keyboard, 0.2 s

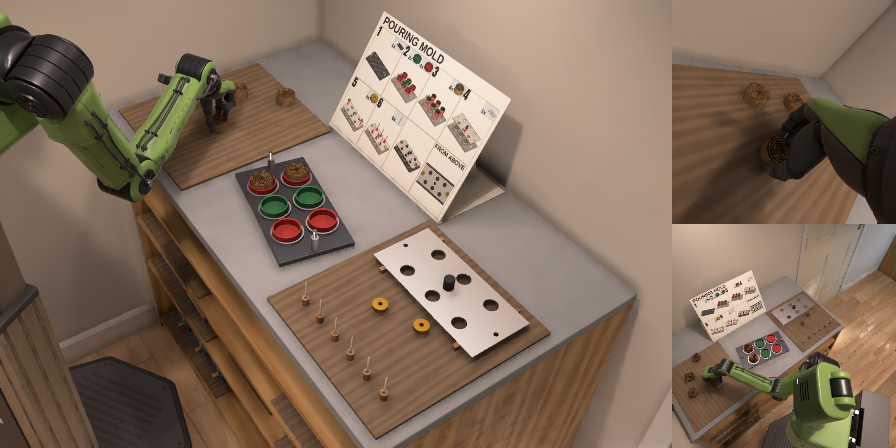R -270 1082 1486, 0 100 0, 29 0 96, 43, tips 15 15 125, 24 72 126, 6 73 126, -10 40 66. Base. Camera 1120, 1 69 72, 100 -1 0

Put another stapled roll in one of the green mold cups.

> x15 thumb 1 8 -1 index 0 1 -1 middle 0 -6 -1 ring 0 0 -1
